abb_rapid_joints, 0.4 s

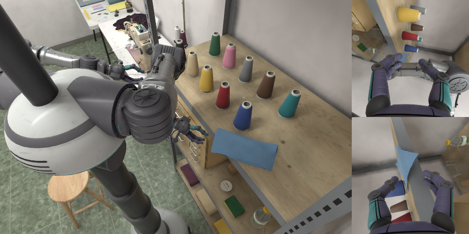R joints 86 -11 11 97 -74 -82 15, 202 -256 3, -13 -95 -28, 4 28 -96, 38, tips 0 -25 96, 8 24 97, -8 25 96. L joints 81 50 73 125 2 6 71, 303 -4 153, 28 -91 -31, 10 -30 95, 25, tips 0 19 96, 8 -18 97, -8 -18 97. Torso joints 760. Camera -204 -333 613, 59 25 -77, 30 -95 -8
T_ROB_R: MoveAbsJ [85.6,-10.7,11.2,97.3,-74.3,-82.0,15.2], vmax, fine, tool0;
T_ROB_R: g_MoveTo 37.8;
T_ROB_R: Set_thumb [0.0,-24.7,95.8];
T_ROB_R: Set_index [7.6,24.2,96.5];
T_ROB_R: Set_middle [-7.6,24.6,96.3];
T_ROB_L: MoveAbsJ [80.6,50.3,72.7,125.1,1.7,5.9,70.8], vmax, fine, tool0;
T_ROB_L: g_MoveTo 25.5;
T_ROB_L: Set_thumb [0.0,18.8,96.0];
T_ROB_L: Set_index [7.6,-17.8,96.9];
T_ROB_L: Set_middle [-7.6,-18.2,97.0];
Set_torso [760.0];

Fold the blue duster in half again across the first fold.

T_ROB_R: MoveAbsJ [85.0,-8.9,8.4,98.4,-76.9,-79.3,15.9], vmax, fine, tool0;
T_ROB_R: g_MoveTo 38.3;
T_ROB_R: Set_thumb [0.0,-24.3,95.8];
T_ROB_R: Set_index [7.6,24.8,96.5];
T_ROB_R: Set_middle [-7.6,24.6,96.4];
T_ROB_L: g_MoveTo 25.8;
T_ROB_L: Set_index [7.6,-18.2,97.0];
T_ROB_L: Set_middle [-7.6,-18.1,97.0];
